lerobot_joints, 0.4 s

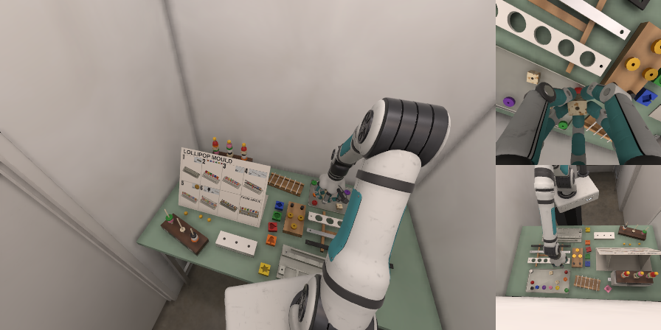R joints 29 31 111 0 37 -66, 496 -240 128, 1 -1 -100, 79 61 0, 22, tips 0 -18 147, 18 -6 147, 10 15 146, -12 17 148, -20 -6 147. Torso joints 780. Base. Camera 22 174 878, 69 -10 -72, -14 -99 0
{"j1.pos": 28.9, "j2.pos": 31.5, "j3.pos": 111.2, "j4.pos": -0.2, "j5.pos": 36.6, "j6.pos": -66.4, "grip.pos": 14, "thumb_x.pos": 0.0, "thumb_y.pos": -18.4, "thumb_z.pos": 146.6, "index_x.pos": 18.3, "index_y.pos": -6.3, "index_z.pos": 147.0, "middle_x.pos": 10.4, "middle_y.pos": 14.8, "middle_z.pos": 146.4, "ring_x.pos": -12.4, "ring_y.pos": 17.1, "ring_z.pos": 147.8, "little_x.pos": -19.6, "little_y.pos": -6.2, "little_z.pos": 147.5, "t1.pos": 780.0, "forward.pos": 0.0, "left.pos": 0.0, "turn_left.pos": 0.0}

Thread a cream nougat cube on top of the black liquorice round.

{"j1.pos": 20.5, "j2.pos": 21.0, "j3.pos": 124.0, "j4.pos": 0.2, "j5.pos": 34.8, "j6.pos": -65.6, "grip.pos": 5, "thumb_x.pos": 0.0, "thumb_y.pos": -7.8, "thumb_z.pos": 141.3, "index_x.pos": 2.7, "index_y.pos": 0.5, "index_z.pos": 138.2, "middle_x.pos": 1.1, "middle_y.pos": 3.4, "middle_z.pos": 138.1, "ring_x.pos": -1.3, "ring_y.pos": 0.0, "ring_z.pos": 137.7, "little_x.pos": -2.2, "little_y.pos": -0.2, "little_z.pos": 138.0, "t1.pos": 780.0, "forward.pos": 0.1, "left.pos": -0.1, "turn_left.pos": 0.0}
